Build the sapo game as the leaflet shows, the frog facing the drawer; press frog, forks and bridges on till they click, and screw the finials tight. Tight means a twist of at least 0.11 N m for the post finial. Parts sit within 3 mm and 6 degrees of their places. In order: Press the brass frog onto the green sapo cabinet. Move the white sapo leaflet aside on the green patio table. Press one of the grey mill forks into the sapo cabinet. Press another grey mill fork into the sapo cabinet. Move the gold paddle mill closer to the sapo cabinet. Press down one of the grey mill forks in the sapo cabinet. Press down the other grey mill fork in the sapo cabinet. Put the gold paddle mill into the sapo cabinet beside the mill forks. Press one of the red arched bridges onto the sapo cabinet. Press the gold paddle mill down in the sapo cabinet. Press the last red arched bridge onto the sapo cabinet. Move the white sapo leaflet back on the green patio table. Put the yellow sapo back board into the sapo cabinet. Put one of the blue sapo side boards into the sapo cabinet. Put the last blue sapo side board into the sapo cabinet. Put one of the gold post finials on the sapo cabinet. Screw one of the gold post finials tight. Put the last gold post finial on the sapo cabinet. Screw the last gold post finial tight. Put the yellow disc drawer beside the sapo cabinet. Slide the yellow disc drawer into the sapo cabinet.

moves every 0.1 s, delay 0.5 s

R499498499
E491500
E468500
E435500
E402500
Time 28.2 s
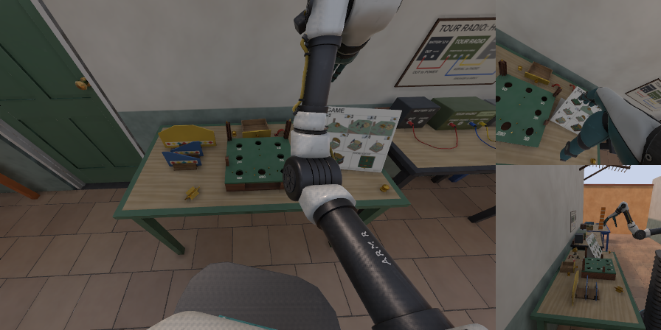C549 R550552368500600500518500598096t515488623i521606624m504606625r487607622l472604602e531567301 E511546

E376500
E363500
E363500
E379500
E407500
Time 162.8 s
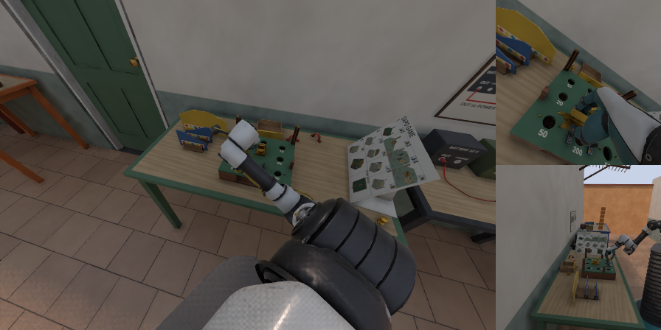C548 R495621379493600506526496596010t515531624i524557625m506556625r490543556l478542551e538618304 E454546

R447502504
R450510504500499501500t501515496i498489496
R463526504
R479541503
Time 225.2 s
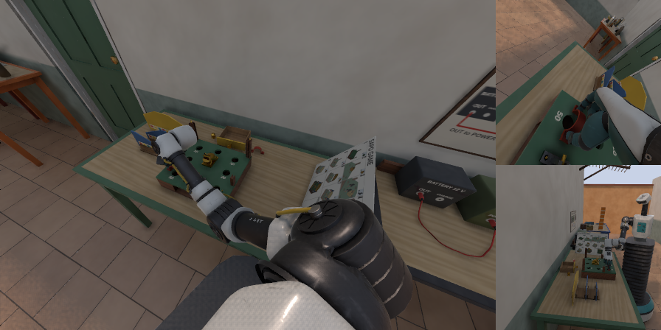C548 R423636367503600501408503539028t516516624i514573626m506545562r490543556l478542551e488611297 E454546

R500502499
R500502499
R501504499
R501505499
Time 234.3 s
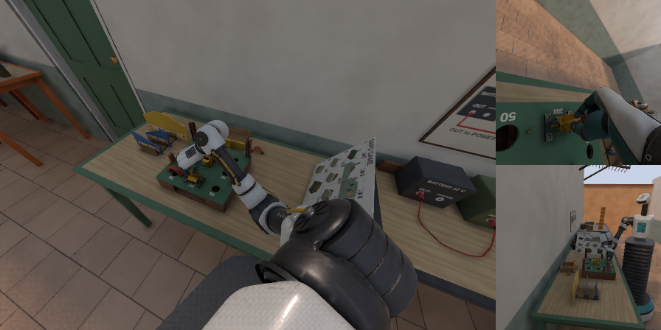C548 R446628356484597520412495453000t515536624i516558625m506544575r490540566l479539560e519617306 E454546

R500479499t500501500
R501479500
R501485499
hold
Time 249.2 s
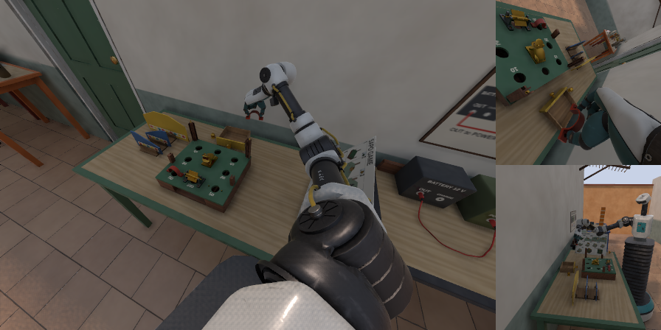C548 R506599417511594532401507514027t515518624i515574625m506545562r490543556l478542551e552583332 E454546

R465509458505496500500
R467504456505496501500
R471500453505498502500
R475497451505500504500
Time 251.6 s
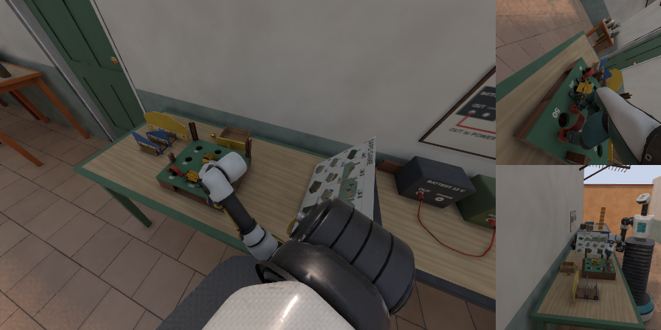C548 R471632346512595527408500539027t515518624i515574625m506545562r490543556l478542551e526630274 E454546

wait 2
R499500499500501500500
R499501500499501500500
R499502500498501499500
R500502500499501499500
R499503499
R499503499
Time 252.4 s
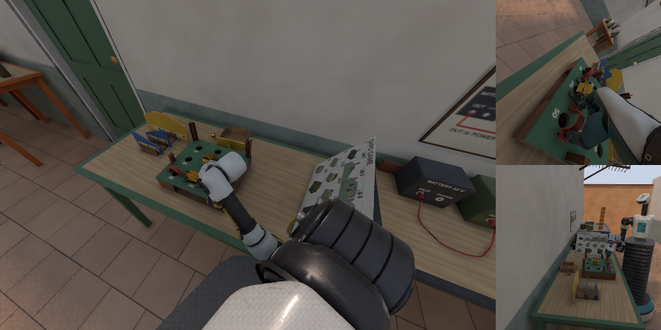C548 R471633346512595527408500539027t515518624i515574625m506545562r490543556l478542551e526630274 E454546

R500502499
R500503499
R500503499
R499504499
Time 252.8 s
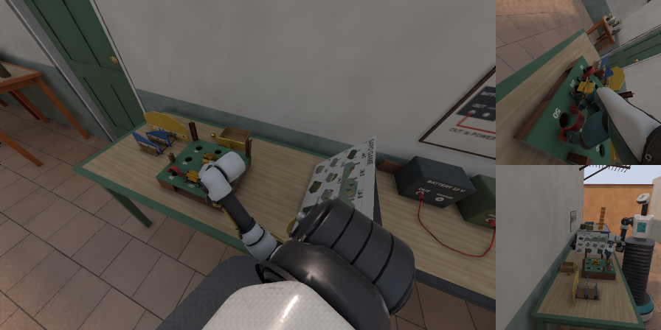C548 R470634346513596525409502541027t515518624i515574625m506545562r490543556l478542551e525630273 E454546

R499502499
hold
R500501498
hold
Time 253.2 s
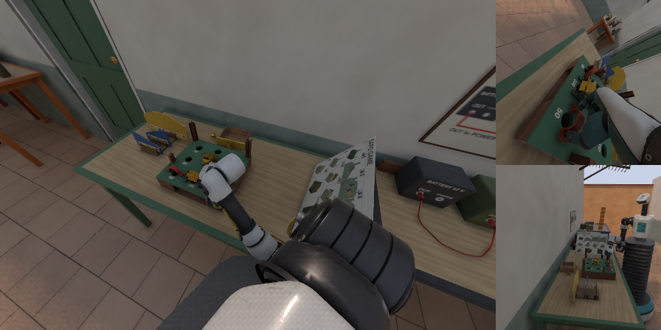C548 R470636347513596525409502541027t515518624i515574625m506545562r490543556l478542551e526630273 E454546

hold
R499499498t501509499i501491499
R499498497t501500500i501500500
R499498497t500498500i500502500
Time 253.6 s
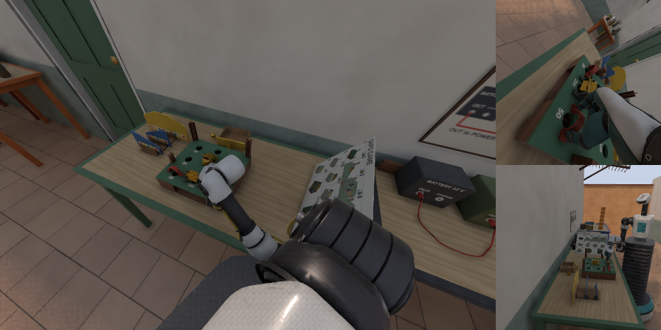C548 R470637347513596526409501541027t515518624i515574625m506545562r490543556l478542551e526630272 E454546

R498495497t500496500i500504500
R497484494t500490500i500510500m500499503r500499502l500499501
R497473493500501501500t500492500i500510500m500499506r500497503l500498504
R498470500499506502500t501495500i501506500r500498506l500499503
R500472509498512504500m500500506r500499504l501499505
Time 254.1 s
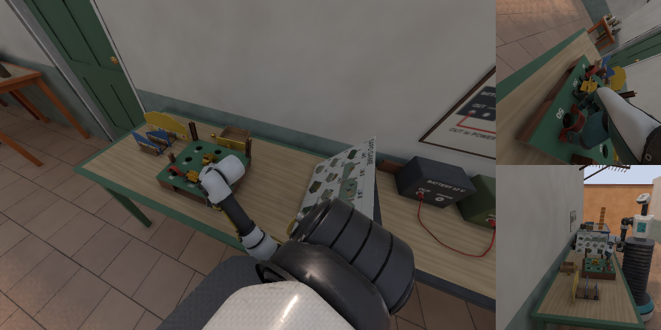C548 R470637346513596526409502541029t514516625i515576626m506545562r490543556l478542551e525630272 E454546

R502477516497516505500i500499500m500500505l501499504
R503480519496518505500t500501500m500499505r500500502l501499504
R503482520496519505500r500500502l500500502
R502482521496519505500r500500502l500500502
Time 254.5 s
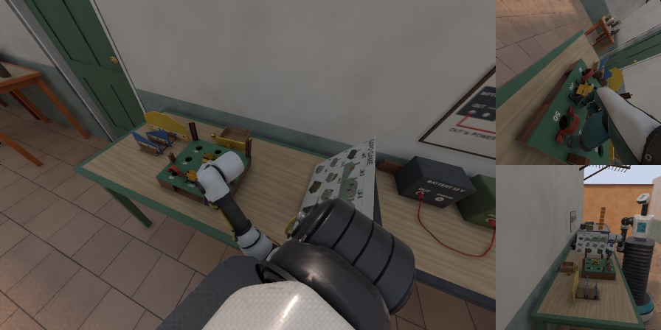C548 R469628345512596525410500543042t514508625i515586626m506544567r490540559l478540554e519630274 E454546

R503483520496518506500m500500501r500500502l500500501
R504483519497518506500r500500502
R504484519497518505500r500500502
R503484519497519505500
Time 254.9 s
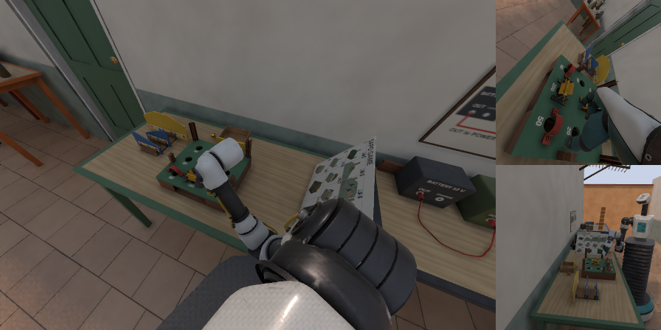C548 R470620352510598517423497564041t515508625i515585626m506543573r490540563l479539559e518627284 E454546

R504484519496519506500
R504484519496518506500
R504484519497517505500
R504485518497517505500
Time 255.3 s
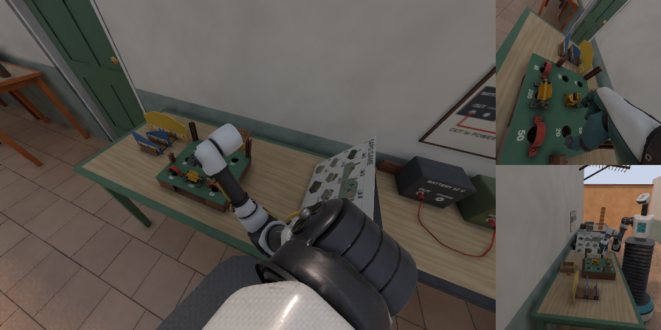C548 R472614360506599509443496582041t515509625i515585626m506543574r490540565l479539560e518624294 E454546

R503487514498515504500
R502489510498511503500
R501492505499506502500
hold
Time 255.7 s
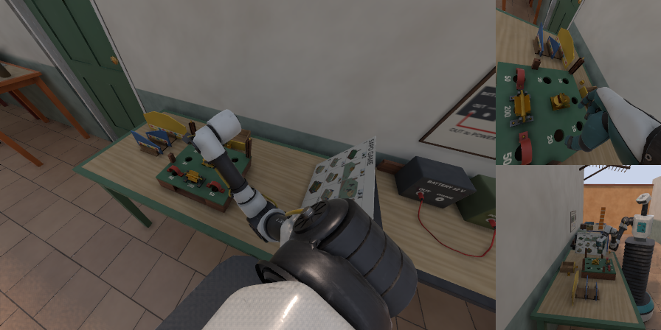C548 R473608369499600503467497594041t515509625i515585626m506543574r490540566l479539560e517619303 E454546

hold
hold
R499496498
R499490498e500492499
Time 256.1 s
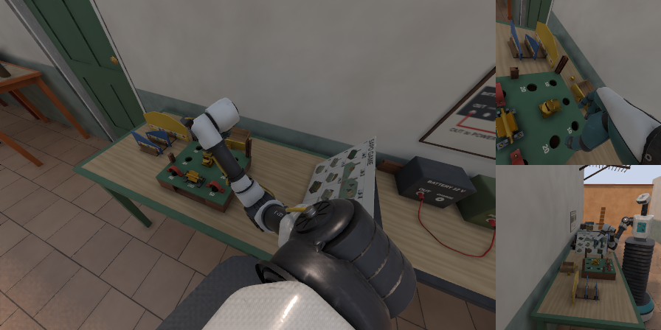C548 R474604373494600500483499598041t515509625i515585626m506543574r490540566l479539560e515615308 E454546

R499482498e500483498
R499475498e501476498
R500472498e500474500
R500472498e501474501
R500474499e501475500
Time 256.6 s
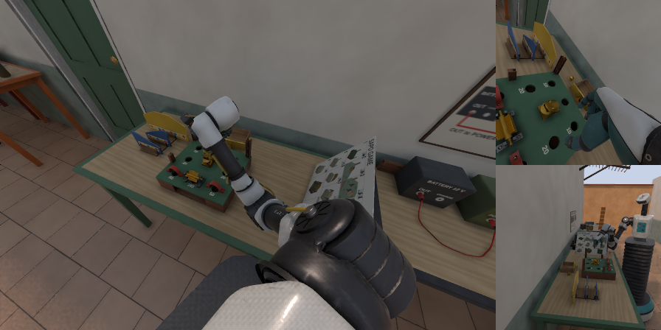C548 R474604374494600500483499599041t515509625i515585626m506543574r490540566l479539560e515614308 E454546

R500478499e502477498
R500478499e503477498
R500478498e503477498
R499477498e502477498
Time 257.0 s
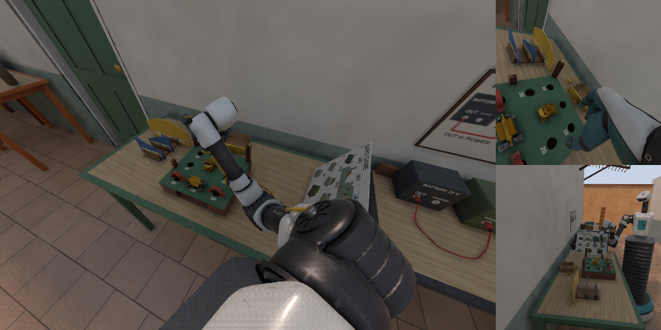C547 R472603375494600500483499598041t515509625i515585626m506543574r490540566l479539560e512613310 E454546

R499478498e502477499
R500481499e504479498
R500487499e506483497
hold
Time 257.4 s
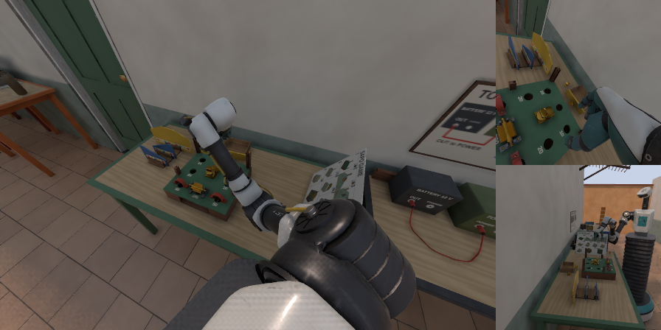C547 R471603377494600500483499599041t515509625i515585626m506543574r490540566l479539560e511613310 E454546

hold
hold
hold
hold
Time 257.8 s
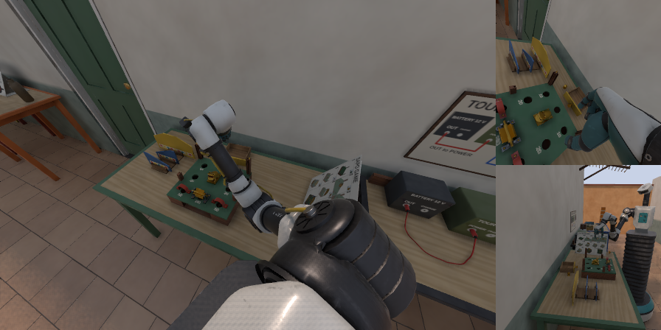C546 R470604377494600500483499598041t515509625i515585626m506543574r490540566l479539560e510614310 E454546

hold
R500497498 B501501497
B502503491
B504506482
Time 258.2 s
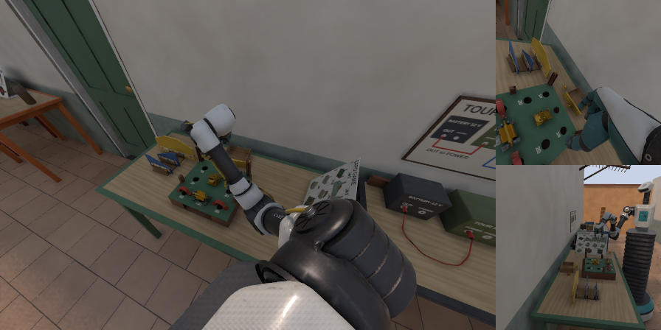C546 R470606377494600500483499598041t515509625i515585626m506543574r490540566l479539560e510615310 E454546

B506509473
B509512465
B511514457
B513517450
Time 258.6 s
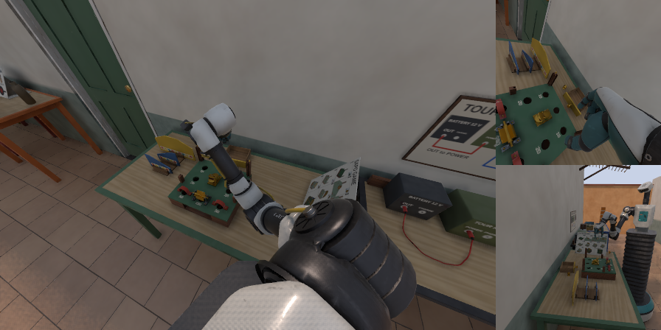C546 R470606377494600500483499598041t515509625i515585626m506543574r490540566l479539560e510615309 E454546

B514519443
B516520437
B518522430
B520524425
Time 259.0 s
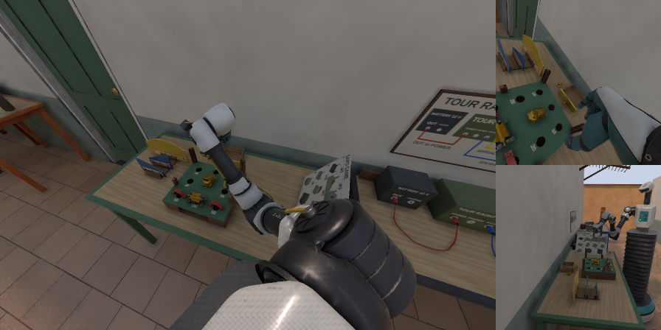C546 R469606377494600500483499598041t515509625i515585626m506543574r490540566l479539560e510615309 E454546

B520525423
B521526420
B522527416
B522527415
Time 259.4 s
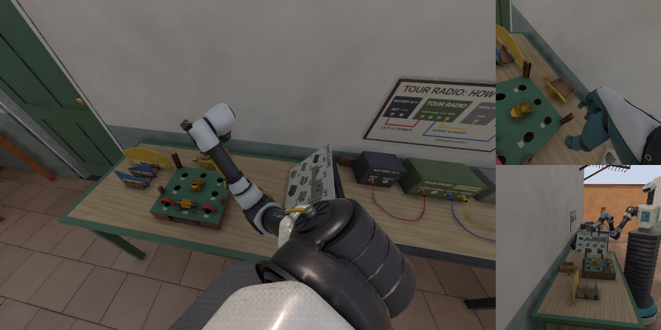C546 R469606377494600500483499598041t515509625i515585626m506543574r490540566l479539560e511615309 E454546

B522527415
B522527416
B522526417
B521526419
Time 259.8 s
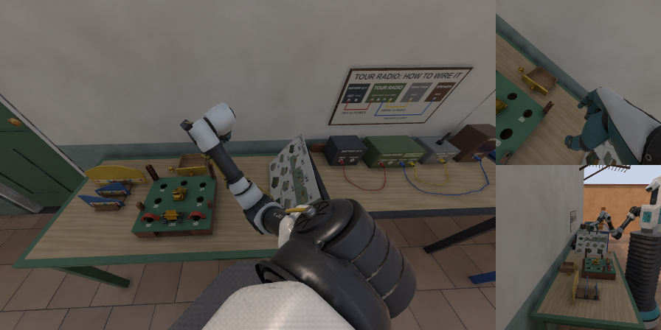C546 R470606377494600500483499598041t515509625i515585626m506543574r490540566l479539560e511615309 E454546

B520524424
B519523429
B518522432
B516520437
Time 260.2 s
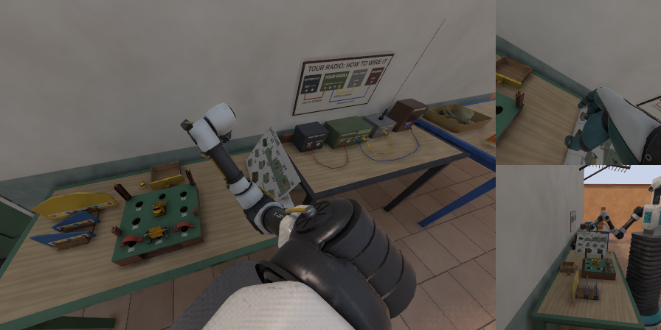C546 R470606378494600500483499598041t515509625i515585626m506543574r490540566l479539560e511615309 E454546

B514518445
B512516452
B510513459
B507510468
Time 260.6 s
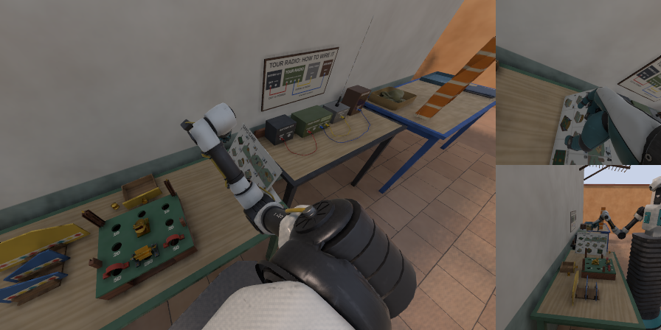C546 R470606378494600500483499598041t515509625i515585626m506543574r490540566l479539560e511615309 E454546

B506508476
B504506485
B502502494
hold
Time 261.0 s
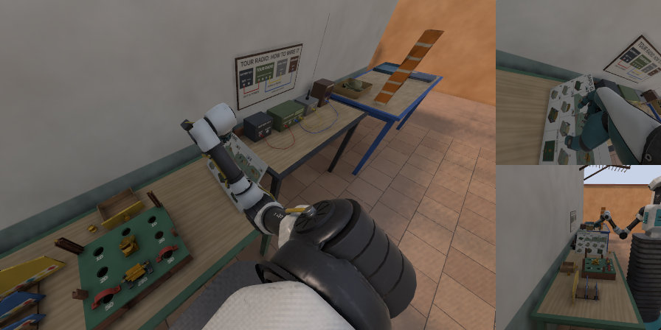C546 R470606378494600500483499598041t515509625i515585626m506543574r490540566l479539560e512615310 E454546

hold
hold
hold
hold
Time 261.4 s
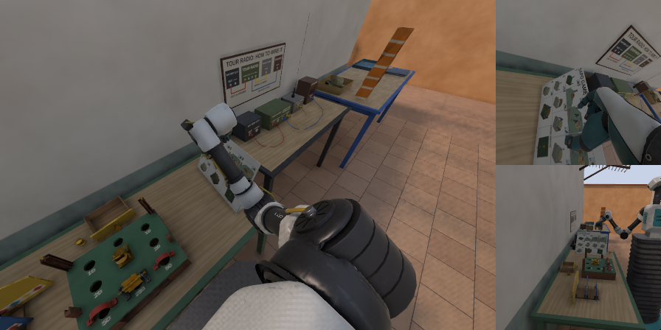C546 R470606377494600500483499598041t515509625i515585626m506543574r490540566l479539560e511615310 E454546

Rt500499500i500501500
Rt500495501i502506501m499501510
Rt500488500i505513500m498511531
Rt500483499i506516499m499540547
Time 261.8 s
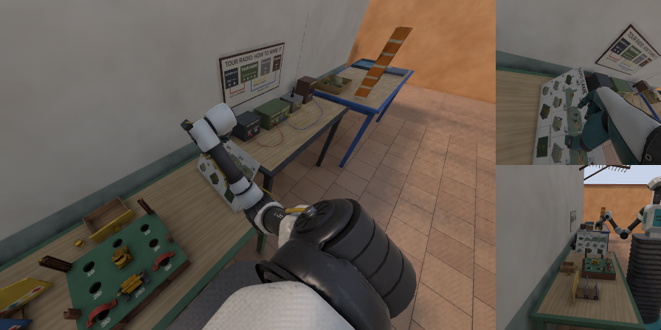C546 R470606377494600500483499598041t515509625i515585626m506543574r490540566l479539560e510615310 E454546

Rt500485498i506514498m500553539
Ri504508498m502545518
Rm502526502
Ri501501500m501513499
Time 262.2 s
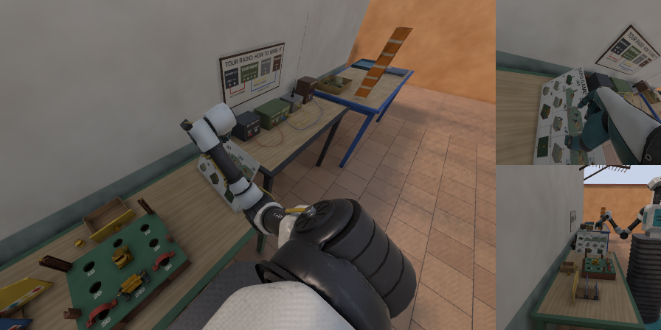C546 R470606377494600500483499598046t515505625i516589626m506543581r490540566l479539560e511615310 E454546

hold
R501499502500502500500t500510501i500485501m500488500
R503500508498506501500t500511501i500485501m500488500
R506500514496510503500t500514501i500488500m500488500
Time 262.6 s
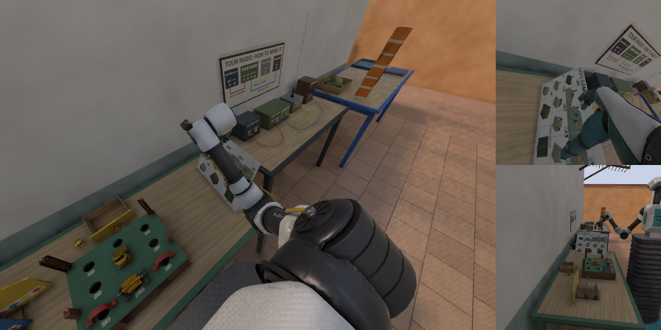C546 R470606377494600500483499598096t515489623i523605624m506596626r490540566l479539560e510615310 E454546

R508500518495514503500t500512500i501489500m500488500
R509501521495516503500t500512500i500487500m500488500
R509502521495517504500t500512500i500489500m500488500
R509502521495517504500t500505500i500499500m500499500
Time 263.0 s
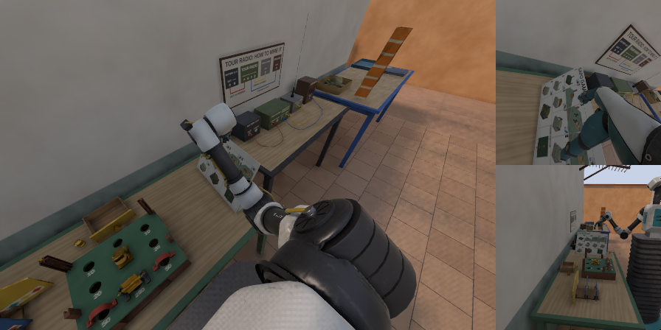C546 R470606378494600500485499599088t515494624i523596626m506598625r490540566l479539560e511614311 E454546

R508501521495517504500i500498500m500497500
R508500521495517503500t500503500m500498500
R509501521495517503500t500505500i500496500m500496500r500500499l500500499
R509501521495517503500t500503500i500499500m500499500r499500500l501500500
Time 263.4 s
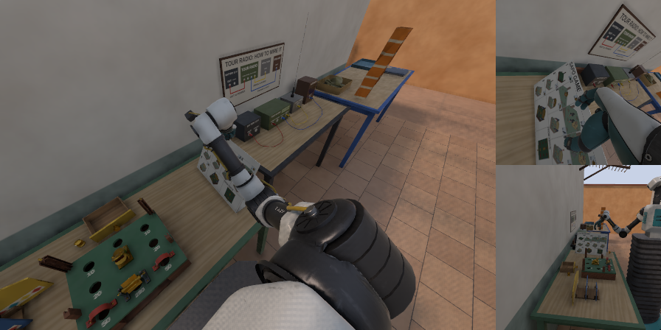C546 R473607386489599494504507600058t515509624i524581625m506583625r490540566l479539560e513610317 E454546

R509501520495516504500
R509501520495517504500r500500501
R510501520495517503500
R509501520495517503500
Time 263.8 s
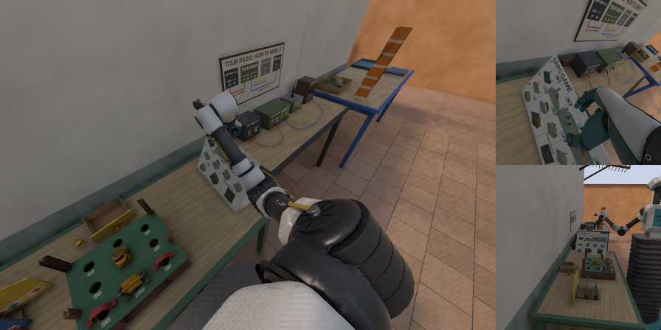C546 R476608395482598490528515595049t515514625i523578625m506578625r490540566l479539560e512604322 E454546

R508501520495516504500
R508502520495516504500
R509503520495516503500
R507506516497514502500
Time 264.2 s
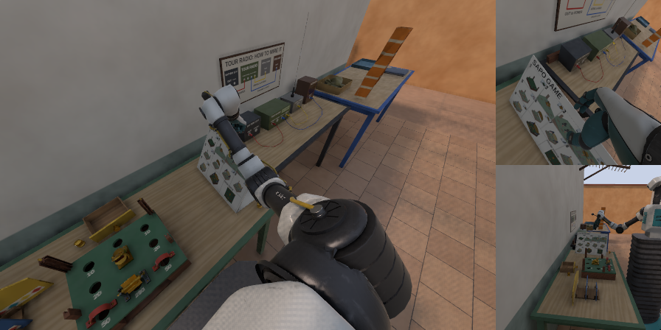C546 R480610404474596487549525584046t515516625i524577625m506578625r490540566l479539560e511598328 E454546

R504513510498509501500
R502515504499504501500
R500509500
hold
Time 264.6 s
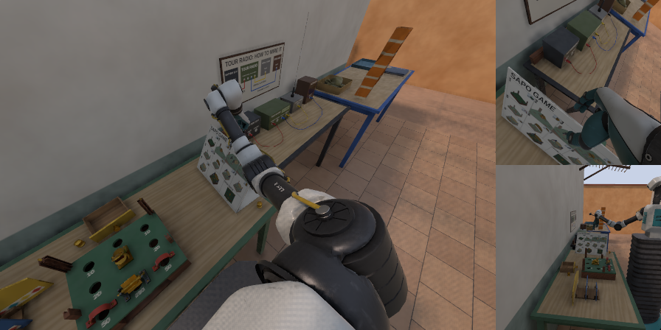C546 R483611413465593487565534568046t515516625i524577625m506578625r490540566l479539560e508589333 E454546

R500498498
hold
hold
hold
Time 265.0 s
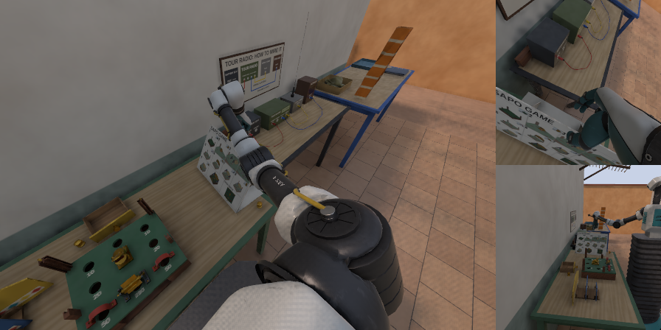C546 R484617418462592487571538559046t515516625i524577625m506578625r490540566l479539560e507586333 E454546

hold
R501497498
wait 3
R498502496
R495507494
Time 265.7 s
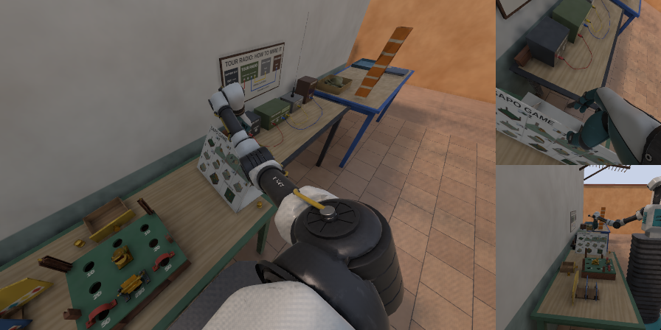C546 R484617418462592488571537559046t515516625i524577625m506578625r490540566l479539560e507586333 E454546

R492512492
R491515491501501500500
R492516490
R492515490
R494513492
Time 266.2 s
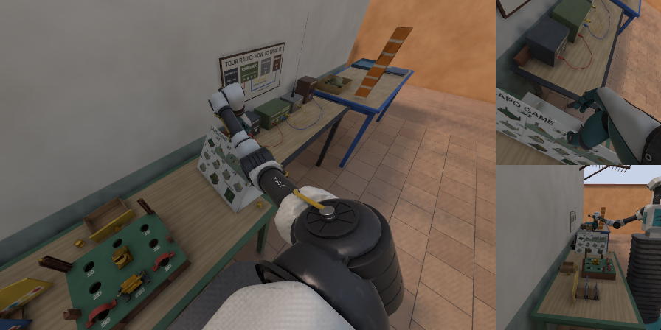C546 R484619417462592488571537559046t515516625i524577625m506578625r490540566l479539560e507588333 E454546

R495511493
R497505496
hold
hold
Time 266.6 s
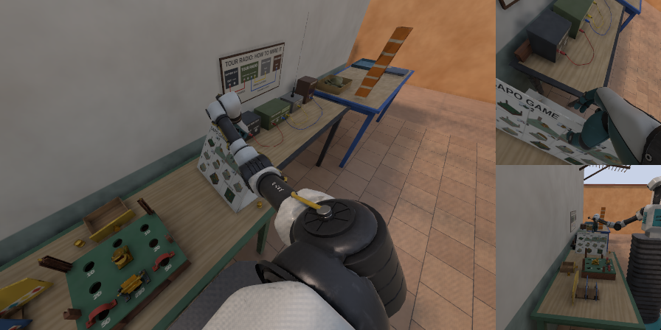C546 R481625414462592489572537559046t515516625i524577625m506578625r490540566l479539560e507592330 E454546

hold
R500498498t500505500i500495500m500495500
hold
R500499497t500505500i500495500m500495500
